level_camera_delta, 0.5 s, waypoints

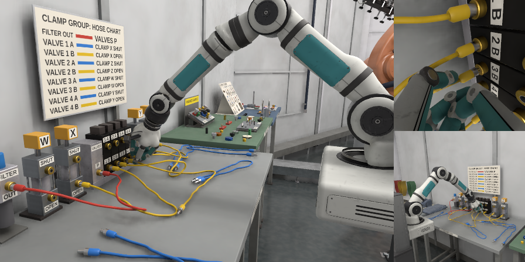R -215 327 1025, -42 85 30, 1 -33 94, 41, tips 0 -16 147, -20 7 93, 16 21 146, -27 33 158, 12 4 124. Base. Camera 393, 0 22 98, 100 -1 0

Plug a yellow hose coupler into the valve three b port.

R500496500504500499499t500500500i500500500m500500500r500504500l500500500 B500500500
